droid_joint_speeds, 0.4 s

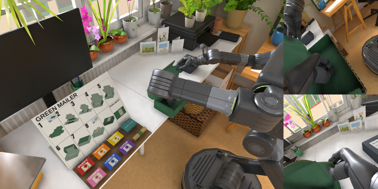R joints 29 44 -39 114 25 -45 107, 527 -121 887, 33 81 -48, 88 -44 -15, 0, tips 16 43 121, 22 54 124, 5 56 124, -13 57 122, -27 55 109. L joints 98 20 -136 85 -34 22 111, 455 47 749, 1 6 -100, -1 100 6, 0, tips 14 -55 117, 21 -48 122, 4 -52 122, -12 -59 122, -28 -61 109. Torso joints 270. Base. Camera 52 760 1609, 48 -54 -69, -76 -65 -2

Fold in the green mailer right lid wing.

[-0.07, -0.22, 0.07, 0.15, -0.42, -0.51, 0.28, 0.99, 0.000, 0.000, 0.000, 0.000, 0.000, 0.000, 0.000, 0.000, 0.000, 0.000, 0.000, 0.000, 0.000, 0.000, 0.000, 0.00, 0.00, 0.00, 0.00, 0.00, 0.00, 0.00, 0.92, 0.000, 0.000, 0.000, 0.000, 0.000, 0.000, 0.000, 0.000, 0.000, 0.000, 0.000, 0.000, 0.000, 0.000, 0.000, 0.000, 0.000, 0.000, 0.000]
